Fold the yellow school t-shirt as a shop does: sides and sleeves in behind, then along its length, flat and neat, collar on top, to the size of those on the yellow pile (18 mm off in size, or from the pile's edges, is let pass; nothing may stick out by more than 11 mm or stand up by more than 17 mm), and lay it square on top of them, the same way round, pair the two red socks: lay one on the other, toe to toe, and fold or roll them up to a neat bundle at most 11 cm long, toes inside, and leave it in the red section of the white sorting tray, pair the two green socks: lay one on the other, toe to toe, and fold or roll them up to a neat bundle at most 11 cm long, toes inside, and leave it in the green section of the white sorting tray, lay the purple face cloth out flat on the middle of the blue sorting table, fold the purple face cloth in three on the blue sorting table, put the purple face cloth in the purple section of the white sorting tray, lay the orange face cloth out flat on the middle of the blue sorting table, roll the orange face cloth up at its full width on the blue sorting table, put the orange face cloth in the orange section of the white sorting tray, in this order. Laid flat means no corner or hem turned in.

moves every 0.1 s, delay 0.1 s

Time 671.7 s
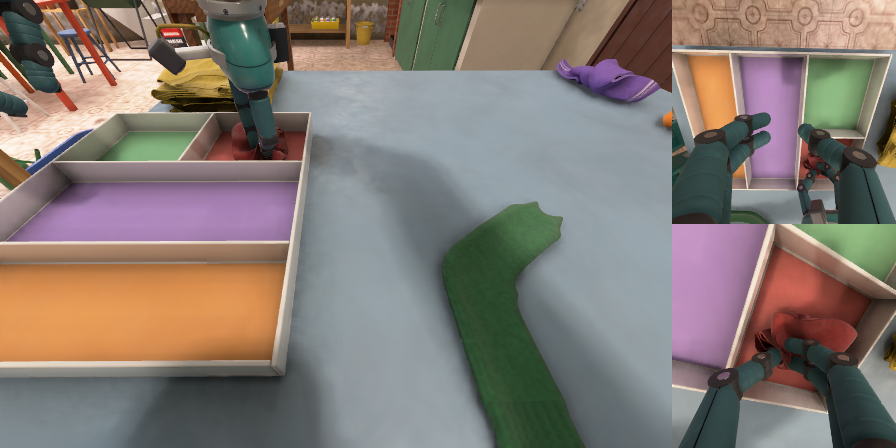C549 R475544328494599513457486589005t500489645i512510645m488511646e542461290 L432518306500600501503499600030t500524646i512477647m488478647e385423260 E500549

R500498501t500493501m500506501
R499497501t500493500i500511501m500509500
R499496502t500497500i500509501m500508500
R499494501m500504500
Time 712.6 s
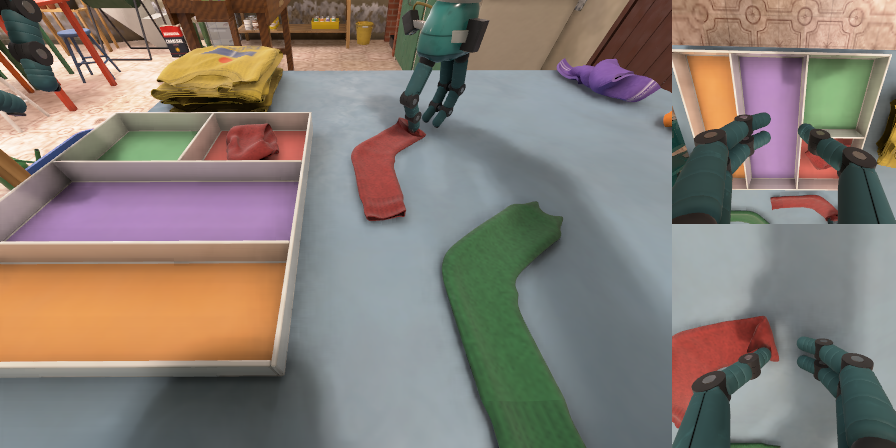C549 R538545350500600499582501557028t500477645i512522647m488522647e576464290 L432517306500600501503499600030t500524646i512477647m488478647e385423259 E500549

R501480501
R500481500
R500488500
hold
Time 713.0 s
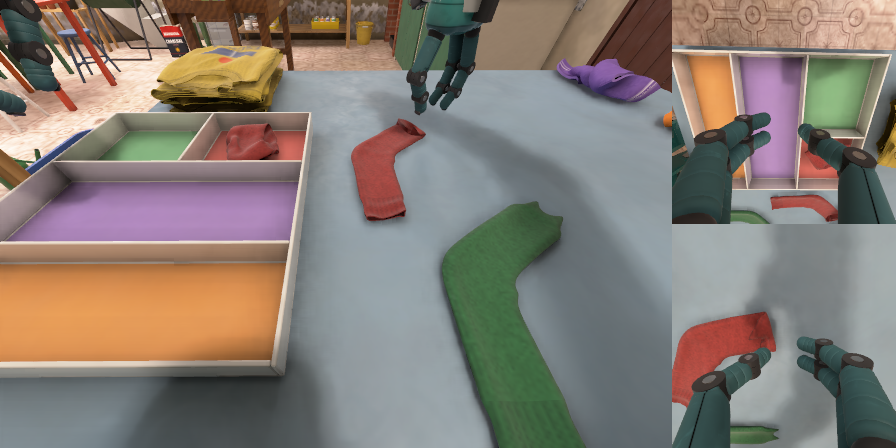C549 R538538350500600499582501557028t500477645i512522647m488522647e577460290 L432517306500600501503499600030t500524646i512477647m488478647e385423259 E500549

R500500500
hold
hold
hold
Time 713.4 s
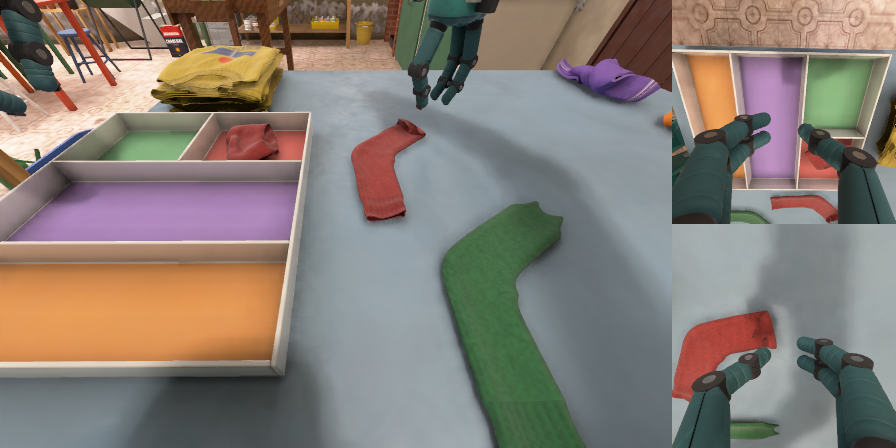C549 R538536350500600499582501557028t500477645i512522647m488522647e577459290 L432517306500600501503499600030t500524646i512477647m488478647e385423259 E500549

hold
hold
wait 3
R497500497t500508500i500492500m500492500 L503500502
R494500495501499499500t500503500i500499500m500499500 L507501504
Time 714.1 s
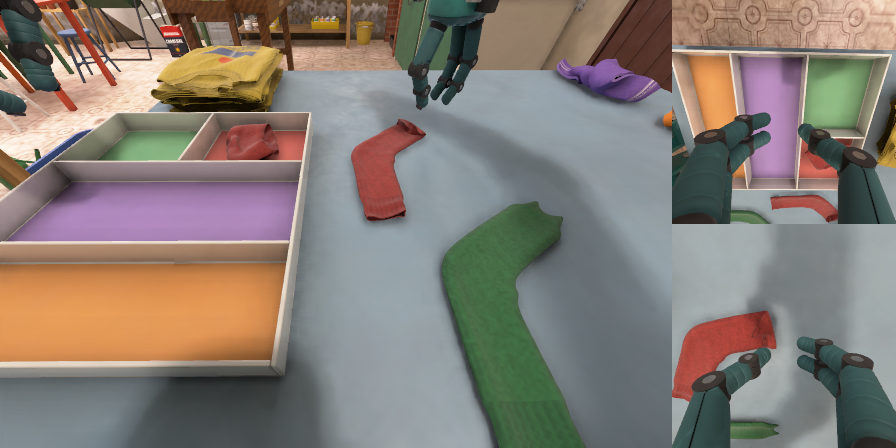C549 R538537350500600499582501557025t500478645i512521647m488521647e578459290 L432517306500600501503499600030t500524646i512477647m488478647e386423260 E500549

R490500495501498499500t500504499i500496499m500496499 L510500507
R487500494501498499500t500505500i500495500m500495500 L512500509500499500500
R485500492501498499500t500504500i500495500m500496500 L513500510
R486500492501497499500t500503500i500496500m500496500 L513500510
